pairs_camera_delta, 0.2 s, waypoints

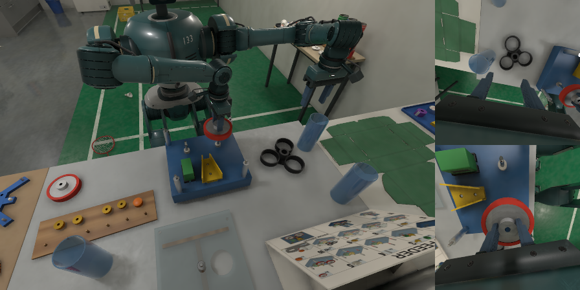R 0 -78 735, -2 66 75, -37 -70 60, 36. L 325 -150 663, -1 65 76, -97 19 -18, 60. Base. Camera 693, 1 -65 -76

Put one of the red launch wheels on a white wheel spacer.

R: position x=+0 y=+5 z=+5 grip=-35 | L: position x=+0 y=+0 z=+0 | base forward=+0 left=+0 turn_left=+0.0
